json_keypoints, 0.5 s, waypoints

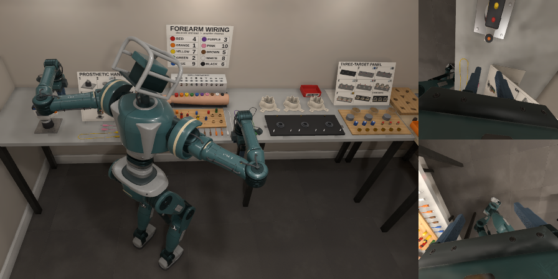R 290 -343 1022, 0 0 -100, -71 -70 0, 110. L 12 653 1010, 0 0 -100, 76 65 0, 32. Base. Camera -681 -781 2120, 60 38 -71, 58 -81 6
{"right": {"points": [289.6, -343.2, 1141.6, 335.9, -297.8, 1021.6, 243.3, -389.1, 1021.7]}, "left": {"points": [11.7, 653.1, 1130.2, 31.9, 670.3, 1010.3, -8.1, 636.3, 1010.2]}, "base": [0.0, 0.0, 0.000]}

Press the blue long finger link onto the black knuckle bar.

{"right": {"points": [289.9, -343.2, 1142.5, 336.2, -297.7, 1022.4, 243.6, -389.0, 1022.5]}, "left": {"points": [174.4, 532.7, 1145.4, 194.9, 549.4, 1025.4, 154.9, 515.5, 1025.3]}, "base": [-0.1, 0.2, 0.000]}
